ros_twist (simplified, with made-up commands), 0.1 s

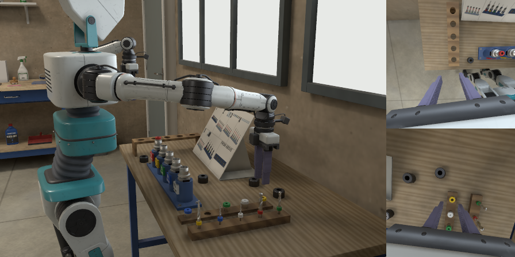R 546 -396 109, -1 1 -100, -17 -98 -1, 46. L 350 409 294, 0 0 -100, -2 -100 0, 54. Base. Camera -201 -1365 580, 44 87 -24, 89 -45 -1

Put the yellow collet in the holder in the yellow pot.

right_twist: {linear: {x: 0.001, y: -0.022, z: -0.085}, angular: {x: 0.00, y: 0.00, z: 0.00}}
right_gripper: {position: 0.046}
left_twist: {linear: {x: 0.000, y: 0.000, z: 0.000}, angular: {x: 0.00, y: 0.00, z: 0.00}}
left_gripper: {position: 0.054}
cmd_vel: {linear: {x: 0.000, y: 0.000}, angular: {z: 0.00}}
